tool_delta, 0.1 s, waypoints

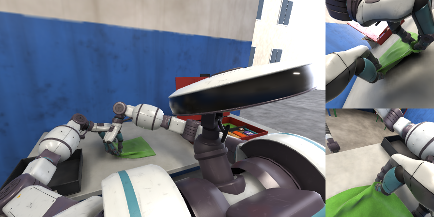R -255 499 790, 16 99 6, -57 14 -81, 3, tips 21 36 153, 30 59 154, 6 59 153. L -325 497 938, 24 90 37, -85 38 -38, 0, tips 22 -47 154, 30 -64 155, 6 -60 155. Base. Camera 1361, 1 28 96, 100 -2 0

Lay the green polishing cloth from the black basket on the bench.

R494510502500500500497t501516496i499491496m500497499 L500512502500501500500t501483494i499515495m500505497 B500500500
